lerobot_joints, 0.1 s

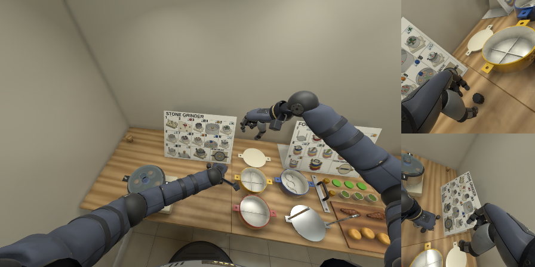R joints 47 51 -42 109 70 -71 -2, 531 -200 376, 0 0 -100, 70 71 0, 27, tips 14 18 124, 15 75 126, 6 44 74, -10 40 66, -22 39 60. L joints 32 1 -74 64 5 -48 47, 485 -109 62, 0 0 -100, -88 47 0, 26, tips 15 -18 124, 15 -76 125, 6 -44 74, -10 -40 66, -21 -39 60. Torso joints 924. Base. Head 0 49. Camera 128 0 832, 66 0 -75, 0 -100 0
{"right_j1.pos": 46.6, "right_j2.pos": 51.2, "right_j3.pos": -42.5, "right_j4.pos": 108.7, "right_j5.pos": 69.7, "right_j6.pos": -70.8, "right_j7.pos": -2.3, "right_grip.pos": 28, "right_thumb_x.pos": 14.3, "right_thumb_y.pos": 17.8, "right_thumb_z.pos": 124.0, "right_index_x.pos": 15.0, "right_index_y.pos": 75.4, "right_index_z.pos": 125.6, "right_middle_x.pos": 6.1, "right_middle_y.pos": 43.5, "right_middle_z.pos": 74.2, "right_ring_x.pos": -9.8, "right_ring_y.pos": 40.2, "right_ring_z.pos": 65.6, "right_little_x.pos": -21.5, "right_little_y.pos": 39.5, "right_little_z.pos": 59.7, "left_j1.pos": 32.4, "left_j2.pos": 0.8, "left_j3.pos": -73.6, "left_j4.pos": 64.3, "left_j5.pos": 4.8, "left_j6.pos": -47.6, "left_j7.pos": 47.5, "left_grip.pos": 28, "left_thumb_x.pos": 15.3, "left_thumb_y.pos": -18.1, "left_thumb_z.pos": 124.5, "left_index_x.pos": 15.4, "left_index_y.pos": -75.5, "left_index_z.pos": 125.3, "left_middle_x.pos": 6.4, "left_middle_y.pos": -43.5, "left_middle_z.pos": 73.9, "left_ring_x.pos": -9.8, "left_ring_y.pos": -40.2, "left_ring_z.pos": 66.0, "left_little_x.pos": -21.2, "left_little_y.pos": -39.4, "left_little_z.pos": 59.6, "t1.pos": 923.6, "forward.pos": 0.0, "left.pos": 0.0, "turn_left.pos": 0.0, "pan.pos": 0.1, "tilt.pos": 48.7}

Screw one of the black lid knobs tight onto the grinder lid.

{"right_j1.pos": 46.6, "right_j2.pos": 51.2, "right_j3.pos": -42.5, "right_j4.pos": 108.7, "right_j5.pos": 69.8, "right_j6.pos": -70.8, "right_j7.pos": -2.4, "right_grip.pos": 28, "right_thumb_x.pos": 13.6, "right_thumb_y.pos": 17.0, "right_thumb_z.pos": 124.0, "right_index_x.pos": 14.9, "right_index_y.pos": 75.1, "right_index_z.pos": 125.6, "right_middle_x.pos": 6.0, "right_middle_y.pos": 43.7, "right_middle_z.pos": 74.4, "right_ring_x.pos": -9.8, "right_ring_y.pos": 40.0, "right_ring_z.pos": 65.3, "right_little_x.pos": -21.8, "right_little_y.pos": 39.6, "right_little_z.pos": 59.1, "left_j1.pos": 32.2, "left_j2.pos": -0.5, "left_j3.pos": -73.7, "left_j4.pos": 61.4, "left_j5.pos": 4.3, "left_j6.pos": -45.9, "left_j7.pos": 47.6, "left_grip.pos": 21, "left_thumb_x.pos": 15.3, "left_thumb_y.pos": -24.1, "left_thumb_z.pos": 123.5, "left_index_x.pos": 15.4, "left_index_y.pos": -70.5, "left_index_z.pos": 124.3, "left_middle_x.pos": 6.4, "left_middle_y.pos": -43.5, "left_middle_z.pos": 73.5, "left_ring_x.pos": -9.8, "left_ring_y.pos": -40.1, "left_ring_z.pos": 66.0, "left_little_x.pos": -21.2, "left_little_y.pos": -38.4, "left_little_z.pos": 59.8, "t1.pos": 923.6, "forward.pos": 0.1, "left.pos": 0.0, "turn_left.pos": 0.0, "pan.pos": -0.1, "tilt.pos": 48.6}
